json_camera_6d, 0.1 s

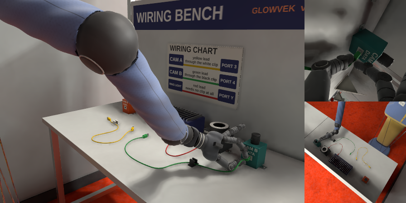R 349 218 944, 90 38 22, 31 -91 29, 59, tips 0 -15 176, 15 127 155, -15 7 172. Base. Camera 518, 1 -96 -28
{"arm": {"position": [0.349, 0.218, 0.944], "rotation": [-0.308, 0.193, 0.932, 0.308, -0.906, 0.290], "gripper": 0.059, "thumb": [0.000, -0.015, 0.176], "index": [0.015, 0.127, 0.155], "middle": [-0.015, 0.007, 0.172]}, "base": [0.000, 0.000, 0.000]}

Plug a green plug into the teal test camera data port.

{"arm": {"position": [0.355, 0.217, 0.951], "rotation": [-0.316, 0.193, 0.929, 0.313, -0.903, 0.294], "gripper": 0.049, "thumb": [0.000, -0.018, 0.178], "index": [0.015, 0.127, 0.155], "middle": [-0.015, -0.014, 0.161]}, "base": [0.000, 0.000, 0.000]}
